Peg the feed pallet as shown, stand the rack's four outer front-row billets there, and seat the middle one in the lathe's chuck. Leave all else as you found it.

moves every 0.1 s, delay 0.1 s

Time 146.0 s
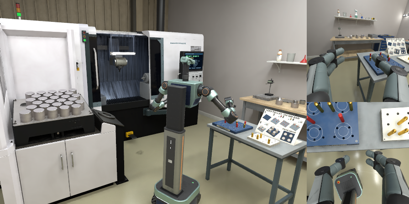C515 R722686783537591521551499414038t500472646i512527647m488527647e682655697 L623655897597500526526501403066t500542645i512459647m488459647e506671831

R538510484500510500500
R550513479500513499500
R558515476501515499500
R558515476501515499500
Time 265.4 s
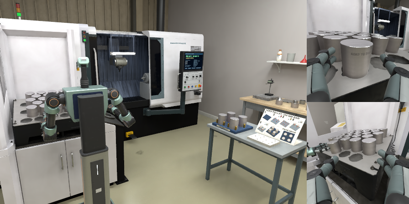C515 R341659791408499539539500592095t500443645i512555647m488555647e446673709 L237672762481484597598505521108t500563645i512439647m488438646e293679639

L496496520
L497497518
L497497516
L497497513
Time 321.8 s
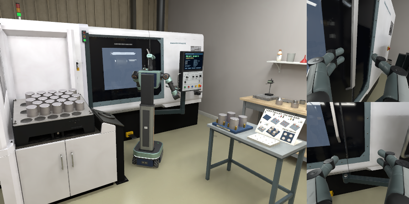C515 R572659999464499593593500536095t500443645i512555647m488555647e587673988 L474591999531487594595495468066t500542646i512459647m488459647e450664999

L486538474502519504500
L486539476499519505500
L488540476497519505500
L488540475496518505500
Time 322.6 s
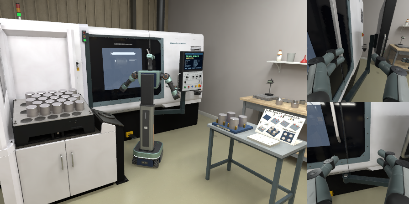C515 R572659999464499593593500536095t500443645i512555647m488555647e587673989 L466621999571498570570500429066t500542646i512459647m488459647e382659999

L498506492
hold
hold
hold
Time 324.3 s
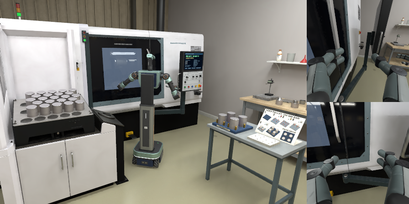C515 R572659999464500593593500536095t500443645i512555647m488555647e587673989 L465624999574500568568499426066t500542646i512459647m488459647e374652999

done
